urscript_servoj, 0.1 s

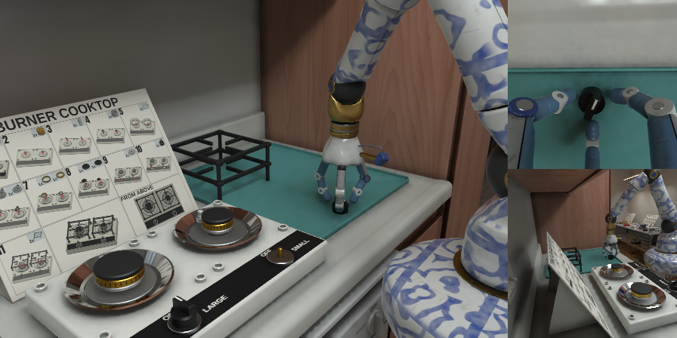R joints -4 24 -25 122 17 37 -91, 424 -117 34, 0 0 -100, 53 85 0, 47, tips 0 -32 147, 27 16 147, -27 16 147. Torso joints 582. Base. Camera -45 715 472, 61 -71 -36, -76 -65 -2
servoj([-0.0625, 0.4263, -0.4337, 2.1208, 0.2904, 0.6481, -1.5870])
rq_move(170)
set_thumb([0.000, -0.032, 0.147])
set_index([0.027, 0.016, 0.147])
set_middle([-0.027, 0.016, 0.147])
set_torso([0.582])
set_base([0.000, 0.000, 0.0000])

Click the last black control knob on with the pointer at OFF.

servoj([-0.0473, 0.4479, -0.4167, 2.1328, 0.3086, 0.6135, -1.6034])
set_thumb([0.000, -0.031, 0.147])
set_index([0.027, 0.016, 0.146])
set_base([0.000, 0.000, -0.0003])
